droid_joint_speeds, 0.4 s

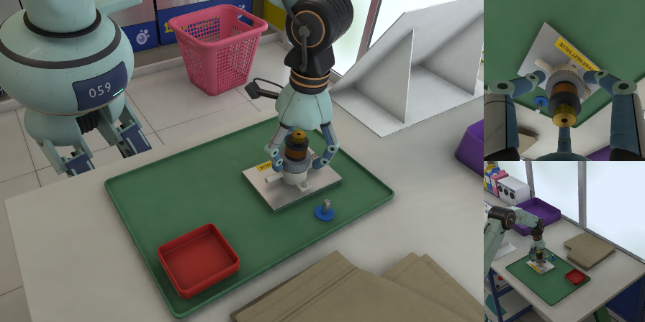R joints -5 44 78 -1 50 -72, 571 52 65, -1 -1 -100, 20 98 -1, 65, tips 0 -41 146, 35 21 146, -35 21 146. Torso joints 254. Camera 822 -419 531, -46 58 -68, 77 64 3

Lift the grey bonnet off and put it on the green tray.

[0.00, 0.00, 0.00, 0.01, 0.00, 0.06, 0.59, 0.000, 0.013, 0.000, -0.012, -0.003, 0.000, 0.011, -0.008, 0.000, 0.000]
